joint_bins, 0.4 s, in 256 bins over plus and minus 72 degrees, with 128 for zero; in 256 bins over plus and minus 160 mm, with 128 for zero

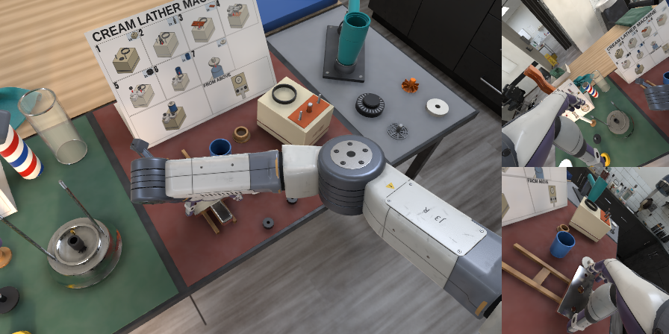R joints 77 1 -91 58 57 -112 142, 607 -57 53, 0 0 -100, 5 -100 0, 96, tips 15 -8 124, 21 104 125, 4 103 125, -12 96 121, -28 96 107. L joints 96 47 -57 101 71 -103 46, 564 233 408, 0 0 -100, -100 0 0, 96, tips 15 12 123, 21 -106 124, 4 -106 125, -13 -107 122, -28 -104 102. Torso joints 679. Camera 227 82 794, 45 -29 -84, -54 -84 0

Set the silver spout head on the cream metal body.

140 138 118 142 143 131 129 215 128 128 128 128 128 128 128 128 128 128 128 128 128 128 128 128 128 128 128 128 128 128 255 128 128 128 128 128 128 128 128 128 128 128 128 128 128 128 129
